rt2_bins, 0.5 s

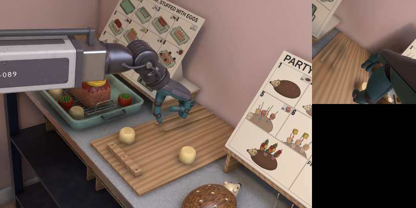R 681 -71 129, 4 -5 -100, 100 -9 4, 58, tips 15 11 122, 23 84 123, 7 84 123, -8 32 78, -18 32 70. Base. Camera 82 -802 731, 51 69 -52, 84 -53 12

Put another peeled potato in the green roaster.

0 138 103 127 127 126 197 95 128 128 128 128 128 128 128 128 128 128 128 128 128 128 128 128 128 128
